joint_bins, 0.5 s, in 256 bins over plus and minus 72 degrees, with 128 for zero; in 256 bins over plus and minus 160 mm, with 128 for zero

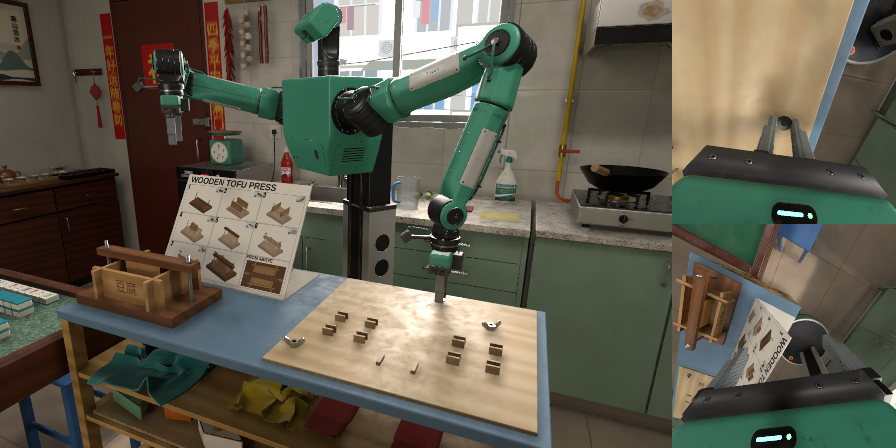R joints 104 27 -88 102 -76 95 -84, 537 -58 371, 0 -1 -100, -34 -94 1, 110. L joints 36 118 -109 123 -117 21 -37, 91 590 25, 0 0 -100, -83 -56 0, 21. Torso joints 750. Base. Camera 825 1280 476, -51 -82 -27, -85 53 0

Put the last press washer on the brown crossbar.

128 128 128 128 128 128 128 255 129 127 150 140 133 151 137 0 128 128 128 128
